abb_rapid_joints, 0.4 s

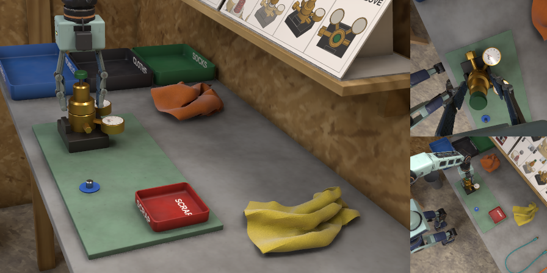R joints 10 30 23 96 -13 57 113, 531 63 112, -1 0 -100, 100 -9 -1, 67. Torso joints 305. Camera 230 -1071 609, 43 79 -44, 89 -45 7
MoveAbsJ [9.8,29.7,22.6,96.5,-13.3,56.9,113.0], vmax, fine, tool0;
g_MoveTo 66.9;
Set_torso [305.5];

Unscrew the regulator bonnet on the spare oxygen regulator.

MoveAbsJ [0.3,28.5,9.8,96.2,-5.5,56.3,157.9], vmax, fine, tool0;
